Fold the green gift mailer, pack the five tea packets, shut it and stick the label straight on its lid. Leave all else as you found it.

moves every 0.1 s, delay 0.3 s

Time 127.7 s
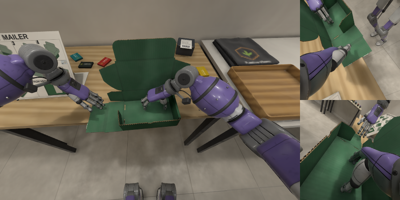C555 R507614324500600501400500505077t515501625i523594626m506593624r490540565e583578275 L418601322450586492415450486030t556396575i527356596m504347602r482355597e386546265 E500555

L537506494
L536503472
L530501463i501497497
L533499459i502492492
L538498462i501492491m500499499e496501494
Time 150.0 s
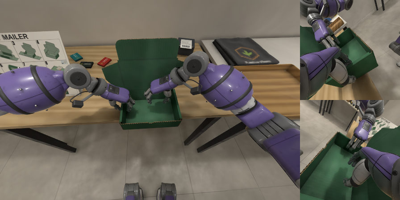C555 R510598324499600501400499506043t516523624i523581626m506581624r490540563e586574278 L471606317501600503400501492023t515472624i524434625m506434625r490460566e390549270 E500555

R540505496499492496500t500504500i500494500m500495500 L498510499t500501500i500498500m500499500
R521508498500496490500t500503500i500494500m500495500 L498504499
R504510500500498484500t500501500i500498500m500499500 L499502499496501506500t500502500m500498500
R496512500501499482500t500507499i500495499m500496499r500500499 L501503499496501513500r500498507
R496520500501500485500t500503500i500497500m500496500r500500501 L504505499496501518500i500499500r500498506
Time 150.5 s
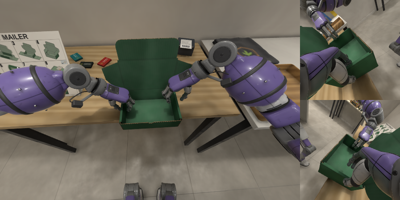C555 R529594321503600501400503493040t515520624i524574626m506575625r490540566e597567274 L471605317501600503400501491024t515473624i524433625m506434625r490460567e390549270 E500555

R498532500501501491500t500503500i500497500m500498500r501500500 L504506500496500520500
R499532500500500495500t501509498i500494499m500495499r500500498 L502506500497500517500
R500517500t500501500i500499500m500499500r501500500 L501502501499500509500r500500495
Rt500498500i500501500r500500501 Lr500500493
Rt499495501 Lr500500493
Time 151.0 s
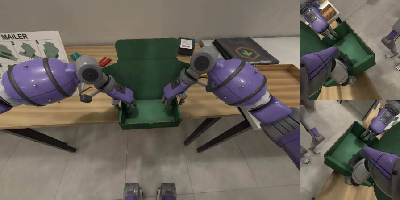C555 R529604321527596502404527493030t515525624i523569625m506570625r490540566e593567278 L471606316477597499403477493027t515474624i524432625m506432625r490459575e396548277 E500555

Rt500502500i500496500m500496500 Lt500495500i500505500m500504500r500501495
Rt500503500m500496500
Rt500504500m500496500 Lm500504500
Rt500503500i500495500m500496500 Lt500496500i500505500m500504500
Rt500503500i500496500m500496500 Lt500497500i500505500m500504500
